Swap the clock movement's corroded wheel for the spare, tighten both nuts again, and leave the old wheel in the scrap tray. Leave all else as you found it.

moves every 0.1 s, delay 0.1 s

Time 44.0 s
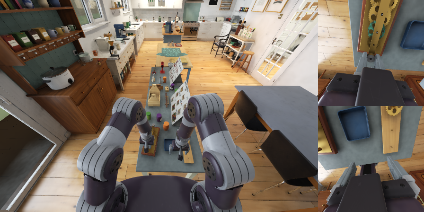C545 R531684325500600500600500500094e534559309 L478692339500600500599500487024e470569316

L500499499500490500500
L500499499500486500500
L500499499500485500500
L500499499500484500500
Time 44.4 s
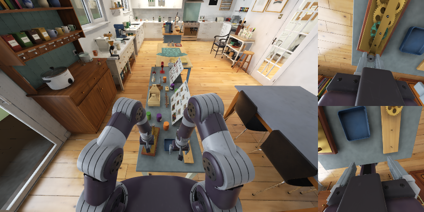C545 R531684325500600500600500500094e534559309 L478692339500600500600500502024e470569316

L500499499500484500500
L500499499500484500500
L500499499500484500500
L500499499500485500500
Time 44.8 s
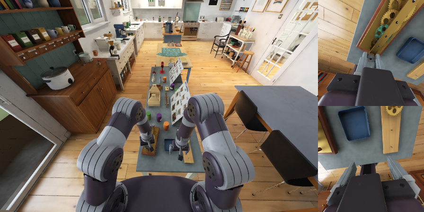C545 R531684325500600500600500500094e534559309 L478692339500600500597500526024e470569316

L500499499500485500500
L500499499500484500500
L500499499500484500500
L500499499500484500500
